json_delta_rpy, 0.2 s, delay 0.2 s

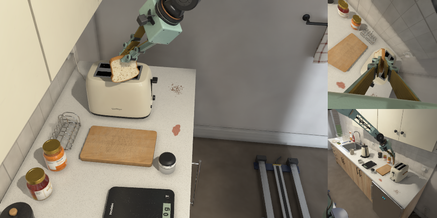R 925 -287 332, 60 -19 -78, 39 -78 49, 11. Camera 706 646 925, 7 -74 -66, -99 -11 2

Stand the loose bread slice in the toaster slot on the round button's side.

{"arm": {"position": {"x": 15.4, "y": -14.7, "z": 1.4}, "rotation": {"roll": 5.9, "pitch": 1.3, "yaw": -5.2}}}
